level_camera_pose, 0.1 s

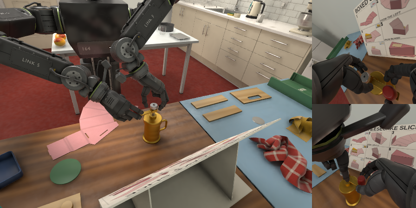R -41 359 444, 55 71 44, 62 0 -78, 24, tips 13 21 105, 20 58 106, 5 57 105, -8 34 56, -18 33 50. L 15 357 473, 0 100 0, -100 0 9, 35, tips 13 -16 105, 20 -62 105, 5 -63 106, -9 -34 55, -18 -33 50. Base. Camera 1316, 4 59 80, 100 -7 0
R490590361555571544562500422024t500500500i500500500m500500500r500500500l500500500 L504589368500600500400500509035t500500500i500500500m500500500r500500500l500500500 B500500500

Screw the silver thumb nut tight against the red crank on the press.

Rt500500499 L504589368500600500400500509033t500497500i500502500m500502500
